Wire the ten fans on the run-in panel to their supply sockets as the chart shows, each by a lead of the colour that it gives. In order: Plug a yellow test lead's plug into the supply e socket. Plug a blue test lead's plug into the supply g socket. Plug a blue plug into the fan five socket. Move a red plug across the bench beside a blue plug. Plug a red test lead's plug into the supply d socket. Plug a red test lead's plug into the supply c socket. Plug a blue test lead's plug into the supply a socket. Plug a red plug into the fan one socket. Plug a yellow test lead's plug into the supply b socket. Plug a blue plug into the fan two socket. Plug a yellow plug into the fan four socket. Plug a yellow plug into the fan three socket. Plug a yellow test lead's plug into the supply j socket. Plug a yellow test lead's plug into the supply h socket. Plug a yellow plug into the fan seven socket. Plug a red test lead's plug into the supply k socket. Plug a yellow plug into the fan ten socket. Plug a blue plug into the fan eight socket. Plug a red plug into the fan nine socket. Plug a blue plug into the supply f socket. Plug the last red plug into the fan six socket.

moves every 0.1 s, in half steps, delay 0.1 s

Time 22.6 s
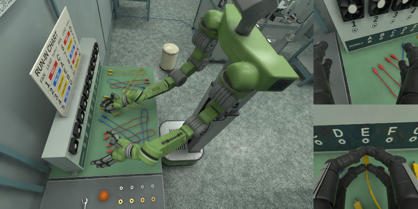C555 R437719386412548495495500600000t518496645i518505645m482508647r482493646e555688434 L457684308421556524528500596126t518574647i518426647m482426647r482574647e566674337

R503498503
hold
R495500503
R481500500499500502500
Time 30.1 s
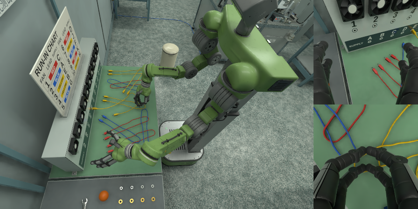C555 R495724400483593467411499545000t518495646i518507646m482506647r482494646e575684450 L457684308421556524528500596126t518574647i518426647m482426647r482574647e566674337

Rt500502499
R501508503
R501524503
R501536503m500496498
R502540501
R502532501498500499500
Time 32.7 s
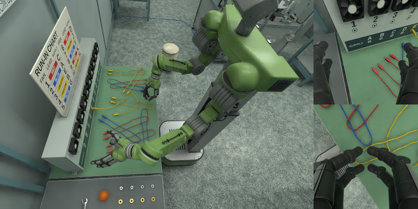C555 R508709404483593466411500545014t518484646i518514647m482515646r482485646e585678454 L458683308421556524528500596126t518574647i518426647m482426647r482574647e565674337

Rm500501500r500499500
hold
Rt500501500m500499500
R499498502i500499500 L501500504t500497500i500503500m500503500r500497500
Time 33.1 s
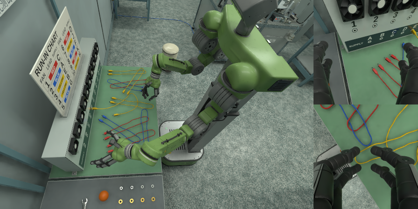C555 R508708404484593466410500545018t518483646i518517646m482517646r482483647e585678454 L457684308421556524528500596126t518574647i518426647m482426647r482574647e566674337

R474496510499502502500t500501500m500499500r500501500e496502499 L486512523500502500500t500492500i500508500m500508500r500492500e491516501
R441492521499506504500 L468528547500506500500t500488500i500512500m500512500r500488500e486526506
R410488532498508506500 L453542569501510503500t500489500i500511500m500511500r500489500
R393486539498510506500 L446552583501512503500t500492500i500511500m500511500r500489500
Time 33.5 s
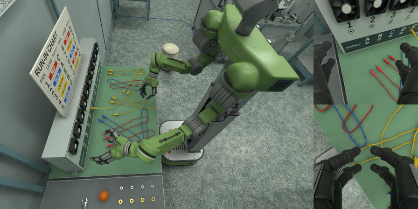C555 R502708406482592466411499546016t518484646i518516646m482516646r482484647e581678452 L454686313421556525530499595116t518566647i518434647m482434647r482566647e564677338

R385482543498512508500 L453558594501514503500t500495500i500511500m500511500r500489500
R383482544497512510500 L465560602501516504500t500496500i500511500m500511500r500489500
R383482544497512510500 L481562605503516505500t500495500i500511500m500511500r500489500
R384480547497512510500 L491562606503516505500t500493500i500511500m500511500r500489500
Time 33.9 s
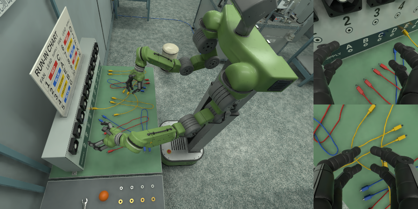C555 R475704416475591466415497553015t518484646i518516646m482516646r482484646e559675449 L443700335424554535541499591091t518556647i518449647m482449647r482551647e561683343

R389478552496514513500 L495564606502518507500t500492500i500511500m500511500r500489500
R400476564493518515500 L497564606504518508500t500491500i500511500m500511500r500489500
R428472586490524518500 L498564604504518508500t500491500i500512500m500512500r500488500
R458466604486530523500 L500560599504516508500t500491500i500512500m500512500r500488500
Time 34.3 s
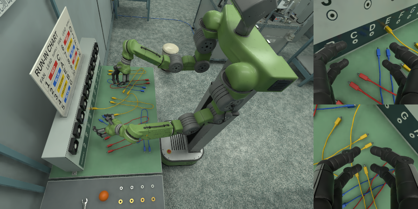C555 R452700428465587465422494562015t518484646i518516646m482516646r482484646e546672453 L442714358426550545552499585068t518546647i518462647m482462647r482538647e563688348

R482464614484532524500 L507548584503512505500t500492500i500512500m500512500r500488500
R496462616482532524500 L511534562503508505500t500489500i500513500m500513500r500487500
R500462618480532523500 L509518532501504503500t500488500i500513500m500513500r500487500
R498464617478530524500 L503508509t500487500i500506500m500506500r500494500
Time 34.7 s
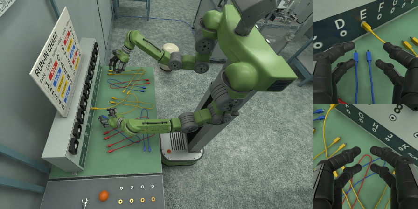C555 R447692452444575465440491579015t518484646i518516646m482516646r482484646e553676460 L442723374428547552559500581041t518534647i518477647m482477647r482523647e564692351

R497466615476526522500 L500500500t500487500i500506500m500506500r500494500
R498468611479524520500 Lt500490499i500502499m500502499r500498499
R499472594482520517500 Lt500492497i500516495m500516495r500484495
R501478570488512511500 Lt500498500i500501500m500501500r500499500
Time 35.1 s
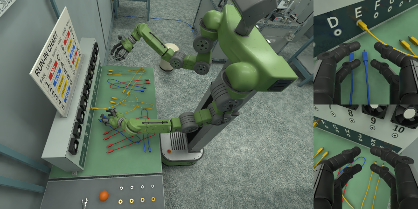C555 R446684476427560466456498590015t518484646i518516646m482516646r482484646e556677467 L442724374429547552559500581019t518519647i518484647m482484647r482516647e564692351

R500488538 Lt500496499i500506498m500506498r500494498
R501494511499502502500 Lt500486496i500515493m500515493r500485493
Lt500498501i500496501m500496501r500504501
Lt500503502
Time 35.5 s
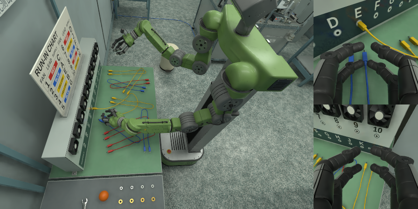C555 R446682483424556467460500591015t518484646i518516646m482516646r482484646e555677469 L442724374429547552559500581000t518510644i518496642m482494643r482506643e564692351

hold
hold
hold
hold
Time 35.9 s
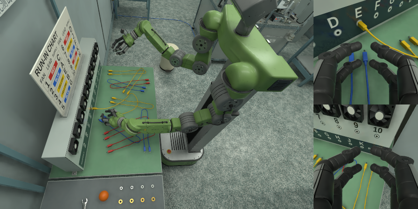C555 R446682483424556467460500592015t518484646i518516646m482516646r482484646e556677468 L442724374429547552559500581014t518516647i518485646m482485646r482515646e564692351

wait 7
R503498497 L503498497
hold
hold
hold
L496514505500496500500
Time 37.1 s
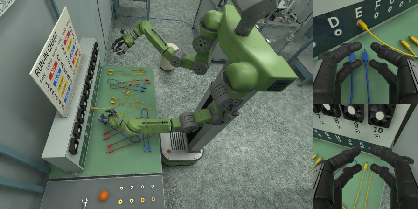C555 R446682482424556467460500592015t518484646i518516646m482516646r482484646e556677468 L442724374429547552559500581015t518516647i518485646m482485646r482515646e564692351

L491528510500490500500
L488532511500488500500
L491528510499488502500
L494516504
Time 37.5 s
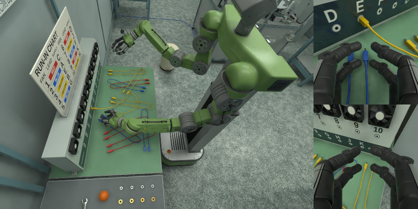C555 R446682482424556467460500592015t518484646i518516646m482516646r482484646e556677468 L440729376426548548554500584015t518516647i518485646m482485646r482515646e564693352

hold
L503502499
Lt500497500i500502500m500502500r500498500
Lt500495500i500504500m500504500r500496500
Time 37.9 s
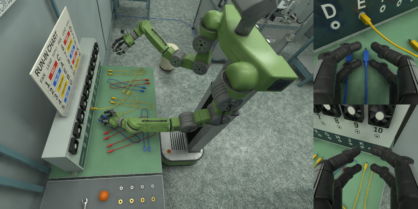C555 R446682482424556467460500592015t518484646i518516646m482516646r482484646e556677468 L439731376424547545552501586015t518516647i518485646m482485646r482515646e564693353

Lt500495500i500504500
Lt500495500i500504500m500504500r500495500
Lt500495500i500504500m500504500r500495500
Lt500495500i500504500m500505500r500495500
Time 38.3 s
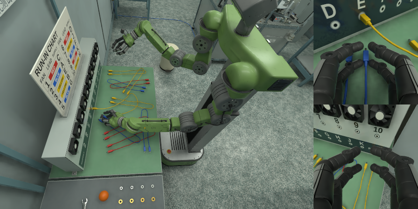C555 R446682483424556467460500592015t518484646i518516646m482516646r482484646e556677468 L440730376424547545552501586004t518509647i518489646m482489647r482513647e564693353

Lt500495500i500505500m500499500r500500499
Lt500497500i500505500r500501499
Lt500496498i500506497m500507497r500492497
Lt500492495i500511494m500513495r500486495
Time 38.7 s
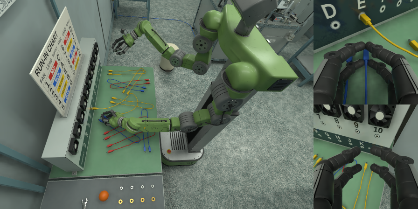C555 R446682482424556467460500592015t518484646i518516646m482516646r482484646e556677468 L439731376424547545552501586000t518506647i518492647m482490646r482512646e564693353

Lt500496497i500505497m500507498r500492498
Lt500491496i500512495m500513495r500486495
Lt500479488i500529482m500530482r500469482
Lt500469478i500542466m500543466r500456466
Lt500469477i500543464m500544464r500455464
L503498499i500542465
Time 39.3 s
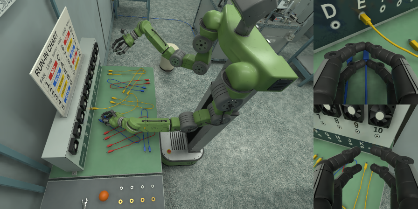C555 R446682482424556467460500592015t518484646i518516646m482516646r482484646e556677468 L439731376424547545552501586000t518503645i518494645m482493646r482509646e564693353

L504476499501498498500r500456465
L506450502501496498500
L505422512499488497500
L502414528497480495500
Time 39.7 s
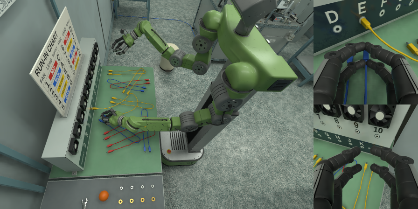C555 R446682482424556467460500591015t518484646i518516646m482516646r482484646e556677468 L440726376424547544550500586000t518503645i518494645m482493646r482508646e565692353

L496422553498472493500
L491446573498466493500
L488468589499464496500
L488482597498464499500
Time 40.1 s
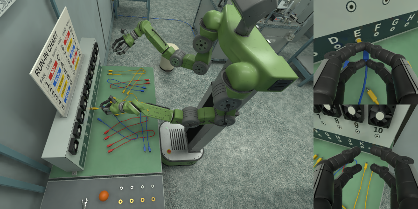C555 R446682482424556467460500592015t518484646i518516646m482516646r482484646e556677468 L438710388419552526530500595000t518503645i518494645m482493646r482508646e565684360

L488490601499464502500
L491494600501464504500
L492514590501468504500
L495536574501474504500
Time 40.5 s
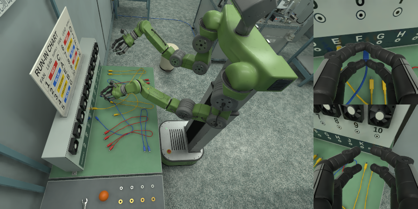C555 R446682482424556467460500592015t518484646i518516646m482516646r482484646e556677468 L436709409414551504505500600000t518503645i518494645m482493646r482508646e557682372

L497550549501484504500
L501550523501492503500
L502532507
hold
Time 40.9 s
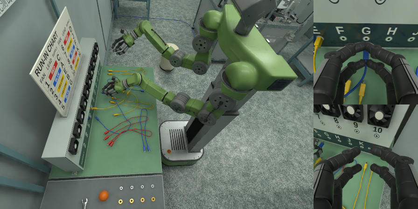C555 R446682483424556467460500592015t518484646i518516646m482516646r482484646e556677468 L435719418413549495494500600000t518503645i518494645m482493646r482508646e553684378

hold
hold
hold
L499500497
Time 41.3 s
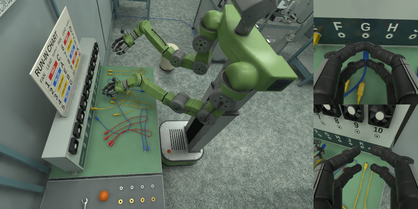C555 R446682482424556467460500592015t518484646i518516646m482516646r482484646e556677468 L435720418413549495494500600000t518503645i518494645m482493646r482508646e553684378

L487500496
L474498496501500498500
L468496496501498496500
L468500494499498496500
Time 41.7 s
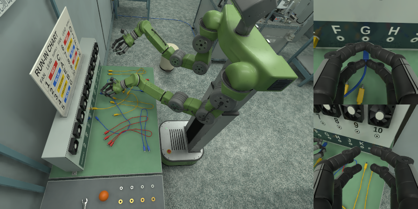C555 R446682483424556467460500592015t518484646i518516646m482516646r482484646e556677468 L431720418414550495494500600000t518503645i518494645m482493646r482508646e551683379

L476498496
L488498498
L492498498
L490496497
